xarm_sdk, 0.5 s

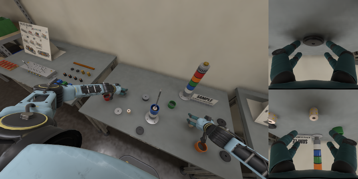R 519 -227 93, 67 12 -73, -17 99 0, 81, tips 18 -48 131, 19 49 131, -19 48 131, -19 -48 131. L 583 352 28, 68 -12 -72, 18 98 0, 65, tips 19 41 131, 19 -41 131, -19 -41 131, -19 41 131. Base. Camera 123 31 708, 57 26 -78, 41 -91 0
right.set_servo_cartesian([518.9, -227.4, 93.2, 179.9, 42.8, -170.3])
right.set_gripper_position(616)
right.move_thumb(18.4, -48.4, 130.9)
right.move_index(18.6, 48.7, 130.9)
right.move_middle(-18.6, 47.9, 131.3)
right.move_ring(-18.6, -47.9, 131.3)
left.set_servo_cartesian([582.5, 352.4, 28.4, -180.0, 43.8, 169.9])
left.set_gripper_position(495)
left.move_thumb(18.6, 40.5, 130.6)
left.move_index(18.6, -40.7, 131.2)
left.move_middle(-18.6, -40.8, 130.9)
left.move_ring(-18.6, 40.5, 131.0)
base.move(0.0, 0.0, 0.0)

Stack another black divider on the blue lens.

right.set_servo_cartesian([518.9, -227.3, 93.2, 179.9, 42.8, -170.3])
right.set_gripper_position(614)
right.move_thumb(19.1, -48.3, 131.0)
right.move_index(18.6, 49.2, 131.4)
right.move_middle(-18.6, 48.2, 131.3)
right.move_ring(-18.6, -48.2, 131.3)
left.set_servo_cartesian([585.4, 352.5, 26.9, -180.0, 43.7, 169.9])
left.set_gripper_position(497)
left.move_thumb(18.6, 40.7, 130.6)
left.move_middle(-18.6, -41.2, 130.9)
left.move_ring(-18.6, 40.9, 131.0)
base.move(-0.1, -0.1, 0.0)
